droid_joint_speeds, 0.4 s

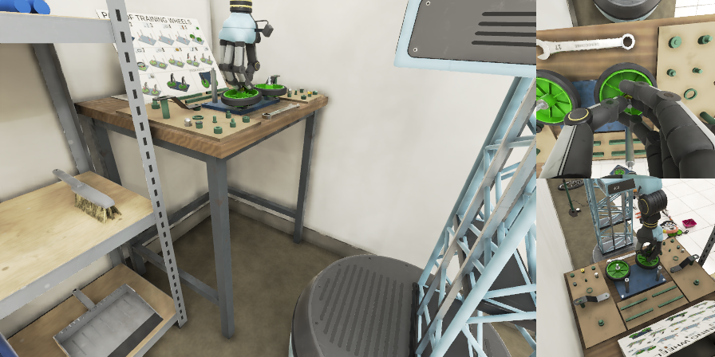R joints 23 35 16 121 -20 27 -72, 600 -90 888, 0 1 -100, 18 98 1, 4, tips 0 -9 172, 30 -2 174, 0 19 178, -30 -4 174. Torso joints 530. Base. Camera 146 586 1012, 40 -78 -49, -88 -48 3

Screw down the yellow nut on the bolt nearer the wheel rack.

[0.00, 0.00, 0.00, 0.00, 0.00, 0.00, 0.00, 0.77, 0.000, -0.058, 0.009, 0.000, 0.047, 0.006, 0.000, 0.036, 0.001, 0.000, 0.052, 0.008, 0.001, 0.000, 0.000, 0.000]
